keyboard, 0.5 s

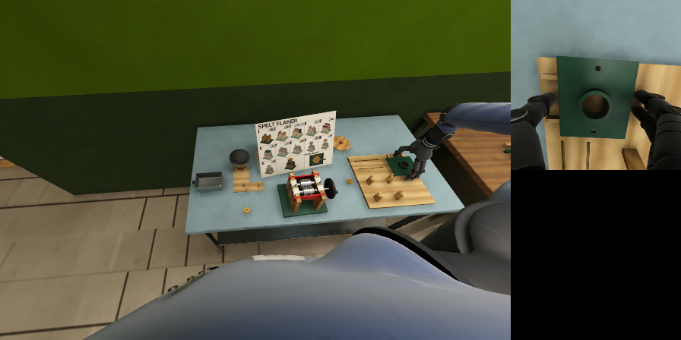R 817 872 589, 0 100 -1, 8 -1 -100, 133, tips 0 -79 177, 15 77 178, -15 77 179. Base. Camera 893, -1 84 54, 100 1 0

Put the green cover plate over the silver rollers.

> x27 thumb 0 11 1 index 0 -13 1 middle 0 -12 1
